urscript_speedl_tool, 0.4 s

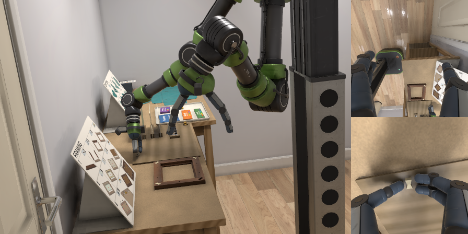R -241 691 1844, 0 100 7, 0 -7 100, 18, tips 0 -18 130, 12 17 130, -12 17 130. L 24 345 1066, -2 100 -2, -100 -2 8, 126, tips 0 75 145, 12 -74 147, -12 -74 147. Base. Camera 1502, -3 28 96, 99 11 0

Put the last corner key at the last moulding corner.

speedl(in_tool([0.000, 0.000, 0.000, 0.00, 0.00, 0.00]), a=5) # right
rq_move(247) # right
set_thumb([0.000, 0.023, -0.001]) # right
set_index([0.000, -0.019, 0.000]) # right
set_middle([0.000, -0.020, 0.001]) # right
speedl(in_tool([0.000, 0.000, 0.000, 0.00, 0.00, 0.00]), a=5) # left
rq_move(0) # left
set_thumb([0.000, 0.000, 0.000]) # left
set_index([0.000, 0.000, 0.000]) # left
set_middle([0.000, 0.000, 0.000]) # left
set_base([0.000, 0.000, 0.000])
